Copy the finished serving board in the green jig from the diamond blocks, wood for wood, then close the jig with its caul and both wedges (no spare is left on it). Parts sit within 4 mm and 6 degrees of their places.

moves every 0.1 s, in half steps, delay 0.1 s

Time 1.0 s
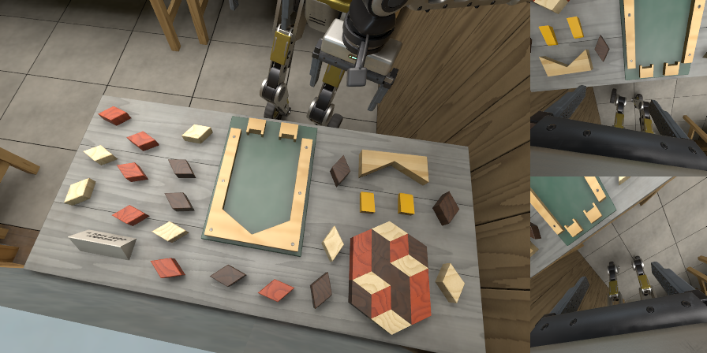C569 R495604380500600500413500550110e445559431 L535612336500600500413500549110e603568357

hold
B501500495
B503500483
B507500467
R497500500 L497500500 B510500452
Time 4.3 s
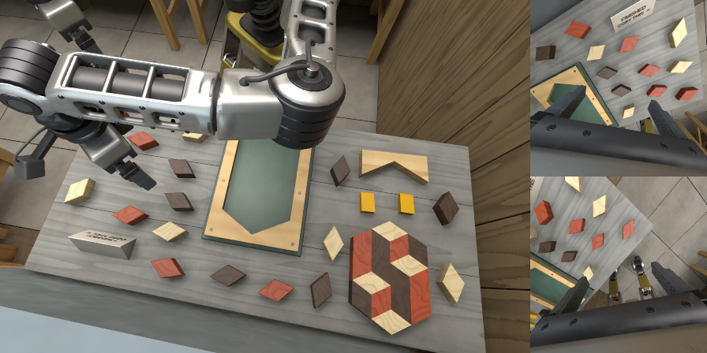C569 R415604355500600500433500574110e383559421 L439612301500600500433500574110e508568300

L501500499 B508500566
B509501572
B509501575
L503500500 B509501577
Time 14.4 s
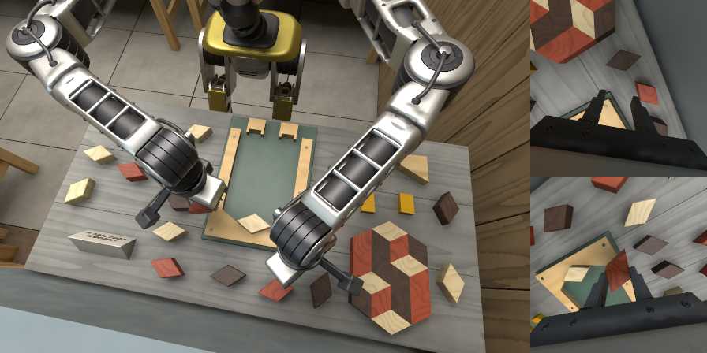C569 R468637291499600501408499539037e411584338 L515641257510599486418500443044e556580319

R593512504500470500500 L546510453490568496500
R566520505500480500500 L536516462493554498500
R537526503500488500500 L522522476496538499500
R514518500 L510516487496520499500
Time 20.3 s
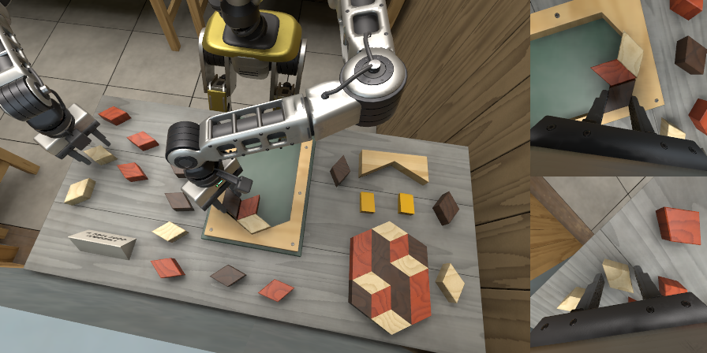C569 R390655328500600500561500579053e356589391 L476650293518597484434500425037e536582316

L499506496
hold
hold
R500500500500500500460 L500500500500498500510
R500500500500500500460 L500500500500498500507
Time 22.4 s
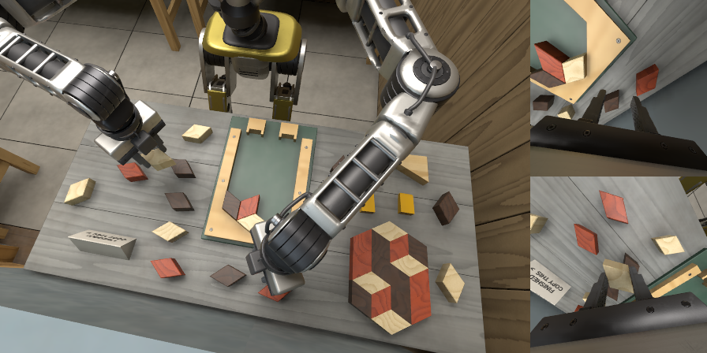C569 R438637316500600500563500577037e378584355 L495641256473596489538500407044e555586318

R614500471499502499500 L522522456491470511500
R615500469499502499500 L509516480494486506500
R612500469
R607504472500502500500 L500500500
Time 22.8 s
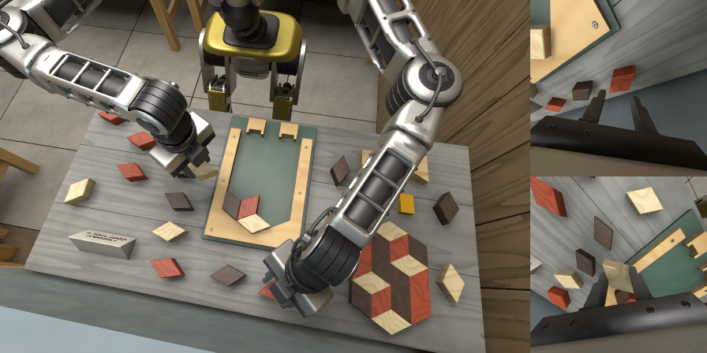C569 R463637309500600500565500576037e399584342 L500644246467591476560500420044e558589319

R595510475
R568520481
R541526488
R516518493
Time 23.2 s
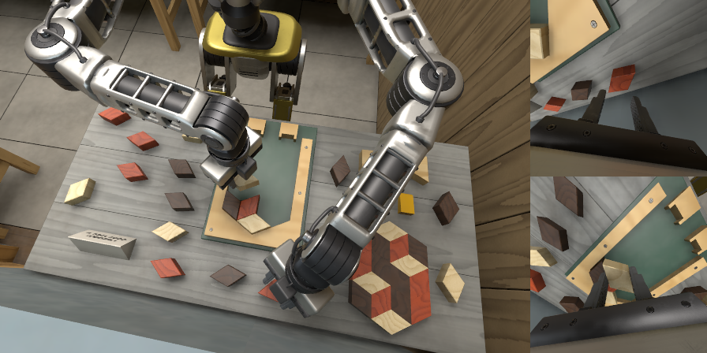C569 R483639304500600501565500576037e420585337 L501645246467591475560500420044e559589319

R503506497499500499500
hold
hold
R500508500 L501518501501500501509
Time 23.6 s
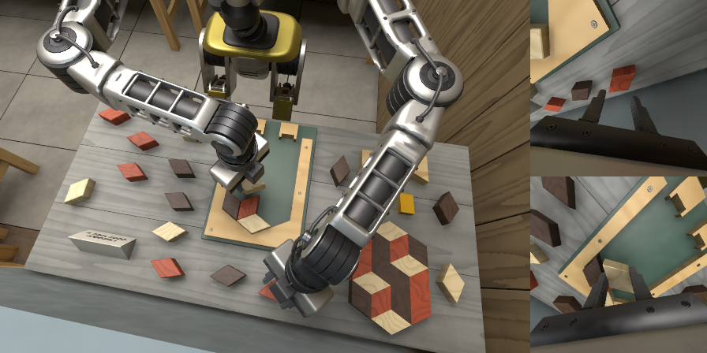C569 R486641303500600500566500576037e422586337 L500644246468591475560499420044e559589319

R501520501 L501534501
R500532500 L500542500
R500538500 L500536500
R500534497 L500526500
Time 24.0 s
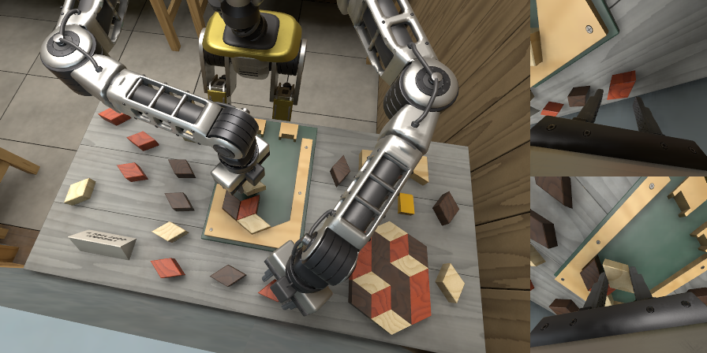C569 R486645303500600500565500576037e422588337 L501650246467591476560500420053e558592320

R503526494 L500514500
R503516494 L499508501
R500508497
hold
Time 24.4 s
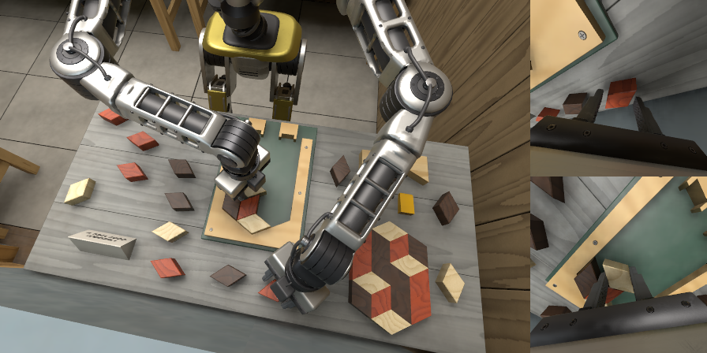C569 R486651302500600500565500576037e423591337 L501654246467591476560500420053e558594320

hold
hold
R501500499500500500510 L500500500500500500460
R501500499500500500507 L500500500500500500460
R500500500 L500500500500500500460
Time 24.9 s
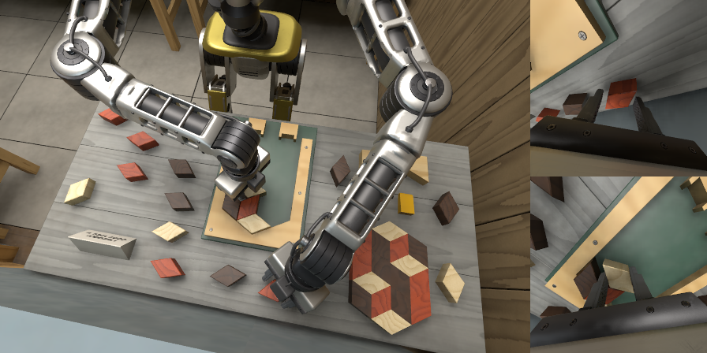C569 R486652302500600500565500576047e423591337 L501654246467591476560500420052e558594320

L500500500500500500490
R500498500494500506500 L500500500500500500490
R500494500484500515500 L500500500500500500490
R501492501477500519500
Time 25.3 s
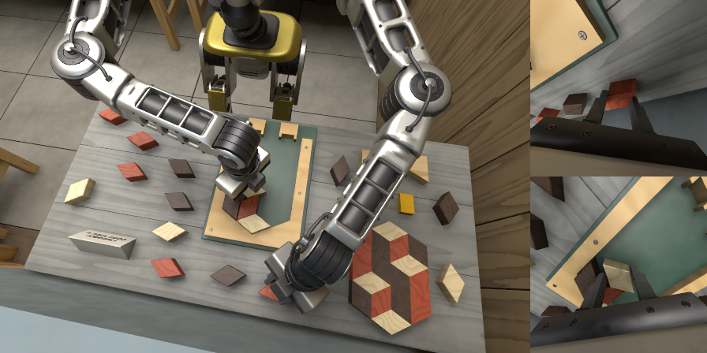C569 R486651302499600498566502575044e423591337 L501654246467591476560500420037e558594320

R500492500477500519500
R496494496483500514500
R490496490493500507500
R486500486
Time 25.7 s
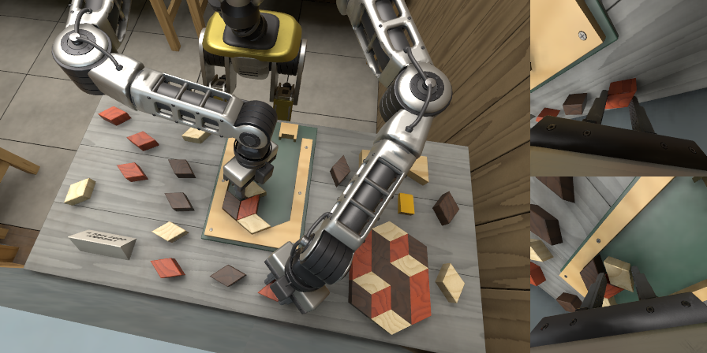C569 R486650302486597483564522574044e427587337 L501654246467591476560500420037e558594320

R486500486
R490500487
R494500491
L500490500
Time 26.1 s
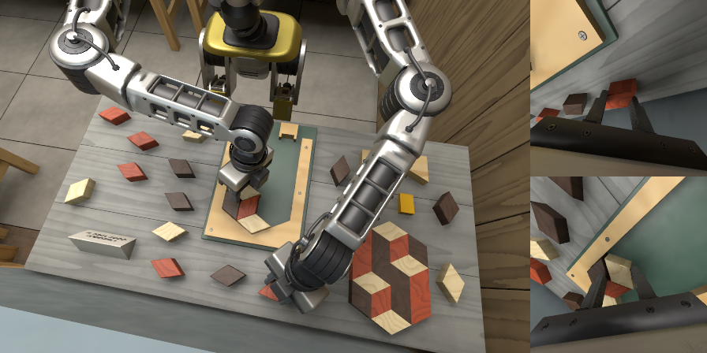C569 R483650299485597483564523574044e426586337 L501654246467591476560500420037e558594320

R503498503 L500474500
R501484507 L501454504500498500500
R496460507500496500500 L501438516500496500500
R467454509501488499500 L504436535500486500500
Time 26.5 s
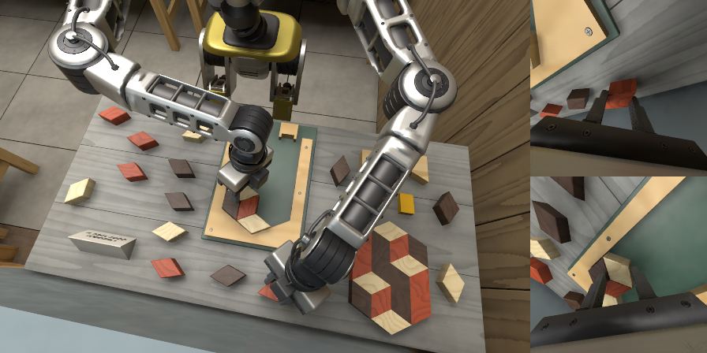C569 R483648299485597483564523574044e426586337 L501649247467591476560500420037e559592320

R426466516504476496500 L505446562500472500500
R395482524509466494500 L506462581501458499500
R384494529511460495500 L508478589501452499500
R381500529513456496500 L508490592501448501500
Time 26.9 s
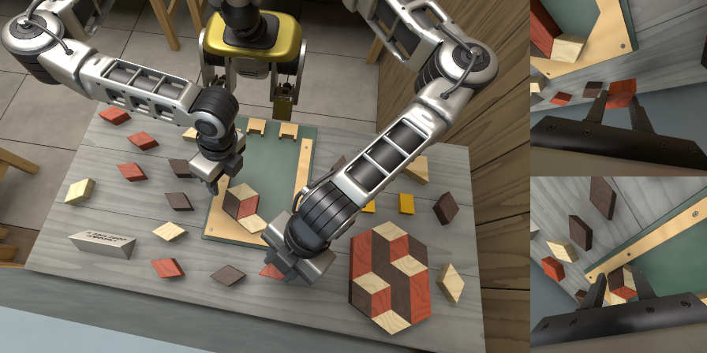C569 R469641302490598483551519584044e408581339 L502637259473591469575500433037e570584324

R379502531513452496500 L510498594501448501500
R379502531513452496500 L508506589501452499500
R378502529514454497500 L507514579501460499500
R381502529514456500500 L506520558501470499500
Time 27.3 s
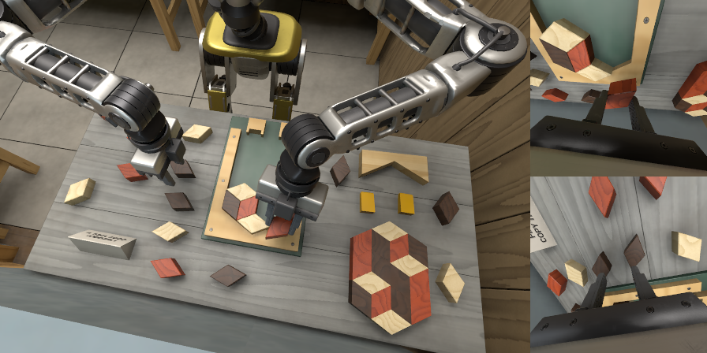C569 R443641309498599490520510598044e382582352 L504636279486591462594500465037e578582328

R385504528511462500500 L505528534503480500500
R405512523508470500500 L501524518501490501500
R436522515507480502500
R466522508504488501500
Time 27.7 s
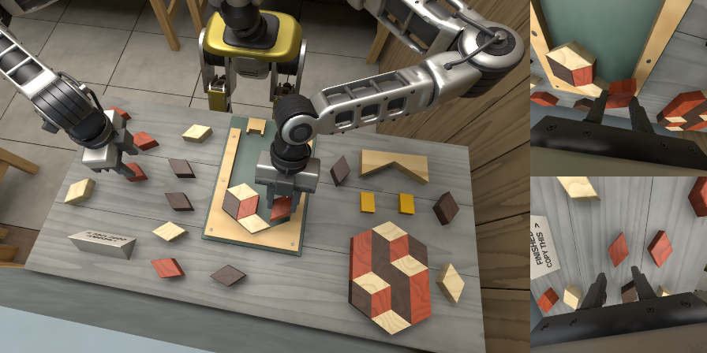C569 R419642315501600498492502600044e368583367 L504641288492591460598500481037e578584329

R486512503501496501500
R497502500
hold
hold
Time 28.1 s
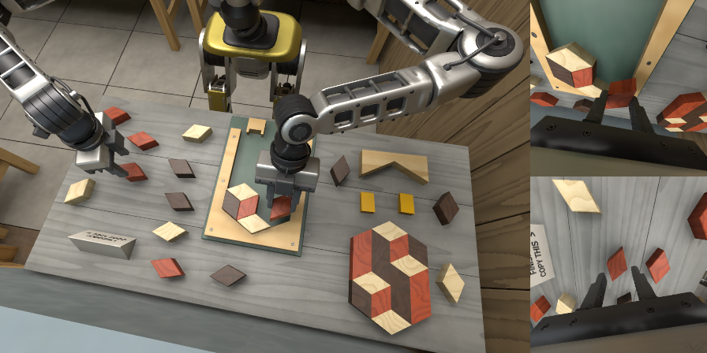C569 R414645316500600500487500599044e366585369 L505641288492591460598501481037e578584329

hold
R501516499500498500509e504496493 L500506497499500499500
R504534496e504506493 L499516496e497502500
R503540497e504510496 L499528496e493506496
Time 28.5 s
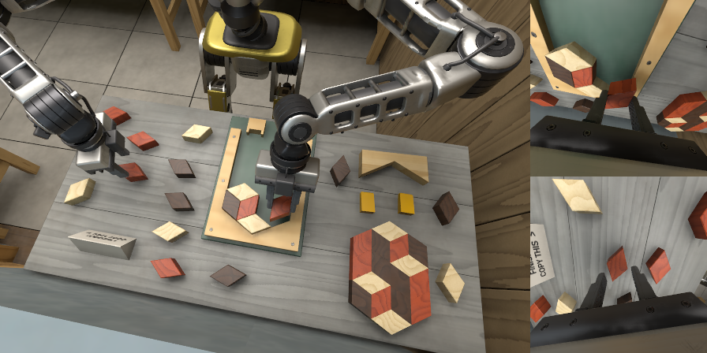C569 R414646316500600500486500599044e366584369 L505642288492591460598500481037e578584328

R501536499e503516497 L500536497
R500526500 L503536497
R500516500 L507528493
R500506500 L506514492
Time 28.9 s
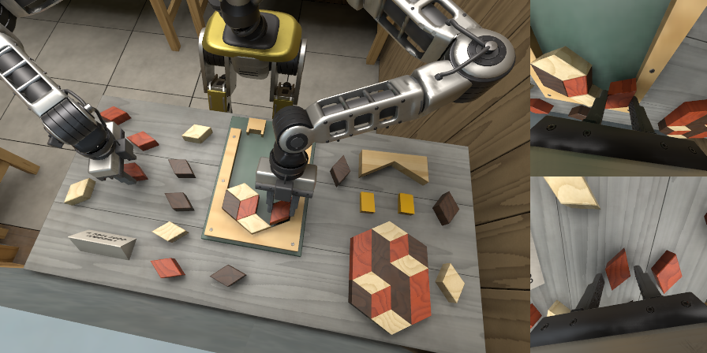C569 R415654315500600500486500599053e367587368 L505649287492591460598500481037e577587328

L503508494
hold
hold
R500500500500500500460 L501500496499500499510
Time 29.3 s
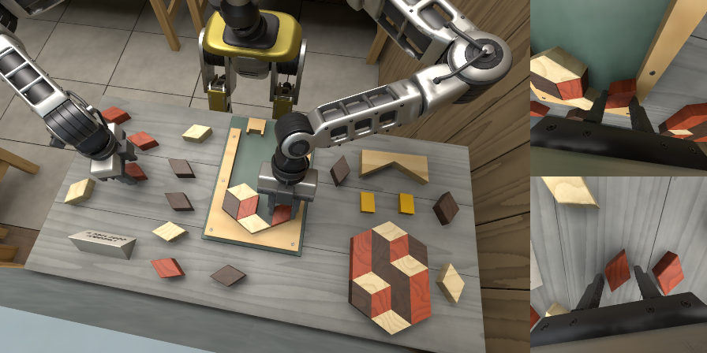C569 R415655315500600500486500599053e367588368 L505651286492591460598500481037e578588328

R500500500500500500460 L501500496499500499507
R499500499500500500460
R500500500500500500490
R500500500500500500490
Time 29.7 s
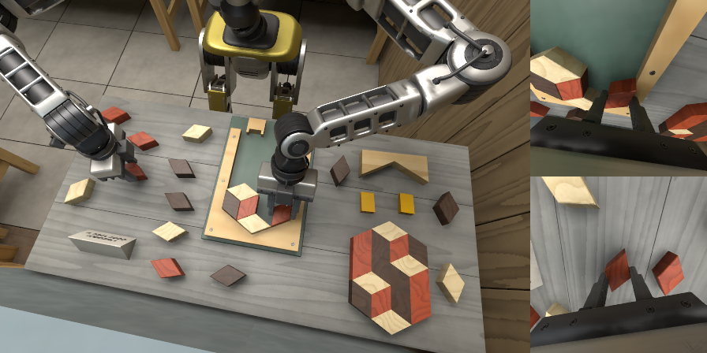C569 R415655315500600500486500599037e367588368 L505651286493591460598499481044e577588328

R500500500500500500490
R500496500 L500496500
R500474500 L500474500
R507448499500498500500 L493452493500506500500
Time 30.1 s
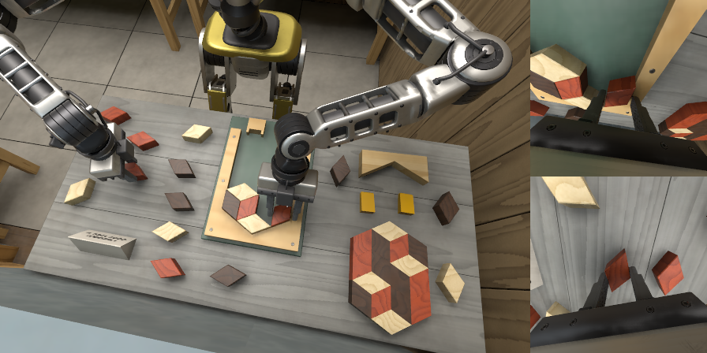C569 R415654315500600500486500599037e367588368 L505650285493591460598499481044e577588328

R534430498500486500500 L467450466500526500500
R568428495501470501500 L439462434500548500500
R598446492501454501500 L422480417503564500500e440490467
R616470491500440500500 L417494411501572501500e423502463
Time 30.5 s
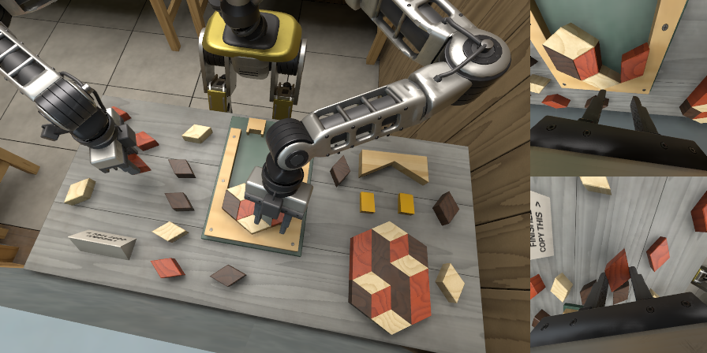C569 R425639315500600500470500596037e370582364 L496641276483592463590499457044e573584325

R622488491500432500500 L419502414499570501500e413512465
R622496491500428500500 L426508421499562501500
R623500489500426500500 L446518441499546501500
R625500491499426499500 L465526464499528501500
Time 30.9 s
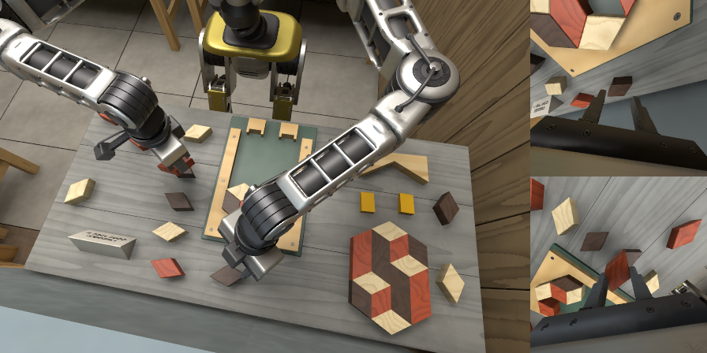C569 R451637313499600500427499568037e386580349 L480642258468592476560500420044e555586318

R622504491499434499500 L485520484499514499500
R612510492500442500500 L494508494
R584520494500458500500
R550526497499474499500
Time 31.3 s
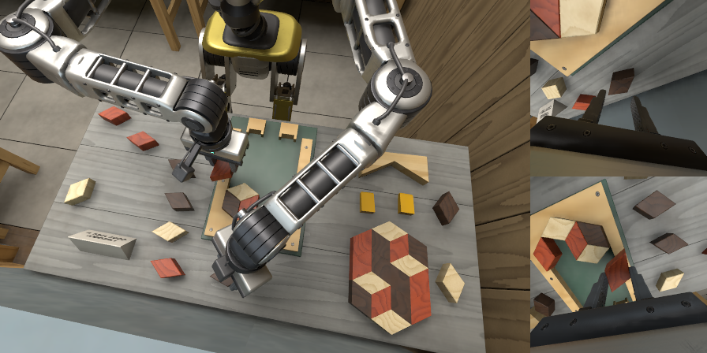C569 R477638311499600500404499527037e408581339 L477645255466592479552500415044e547589317

R521520496500488497500
hold
hold
hold
